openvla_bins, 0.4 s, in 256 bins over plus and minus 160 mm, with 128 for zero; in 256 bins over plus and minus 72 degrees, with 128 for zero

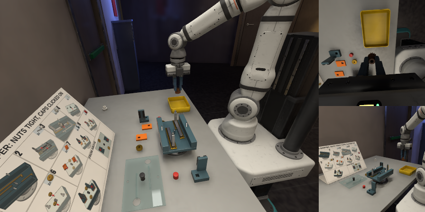R 94 -93 767, 6 87 50, 99 -12 9, 16. Base. Camera 474, -6 -86 -51

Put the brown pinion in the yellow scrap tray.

139 144 194 128 128 128 0 128 128 128
